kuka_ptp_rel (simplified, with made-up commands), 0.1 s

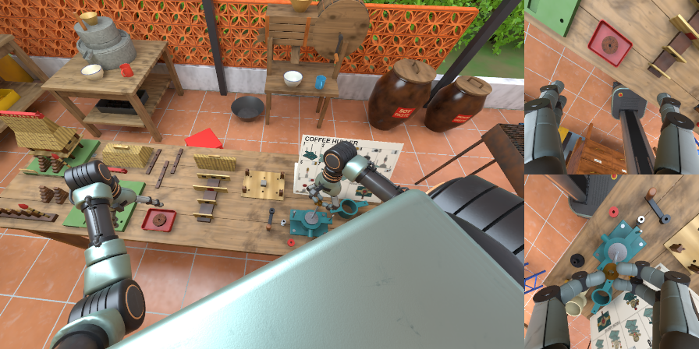R joints -17 40 112 45 -97 0, 309 -363 984, -14 10 -99, 96 24 -11, 11, tips 0 -17 130, 12 14 131, -12 9 131. L joints 24 0 79 0 -103 90, 545 237 1011, 0 0 -100, 0 -100 0, 126, tips 0 75 145, 12 -74 147, -12 -74 147. Torso joints 933. Base. Head -26 57. Camera 116 -31 1680, 48 -23 -84, -44 -90 0

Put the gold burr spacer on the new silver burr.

R: PTP_REL {A1 0.07, A2 -0.29, A3 -0.30, A4 -0.29, A5 0.07, A6 -0.28}
R: GRIP(0.0)
